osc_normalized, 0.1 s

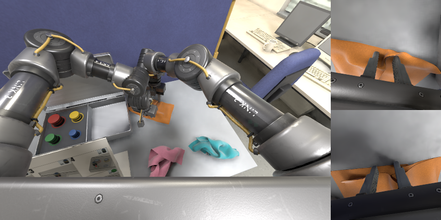R 589 56 14, -3 0 -100, -26 -97 1, 34. L 480 92 17, 24 -3 -97, 31 95 5, 30. Base. Head 0 56. Camera 120 0 598, 56 0 -83, 0 -100 0

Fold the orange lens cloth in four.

[0.000, 0.000, 0.000, 0.000, 0.000, 0.000, 0.38, 0.000, 0.000, 0.000, 0.000, 0.000, 0.000, 0.43, 0.000, 0.000, 0.000, 0.000, 0.000]
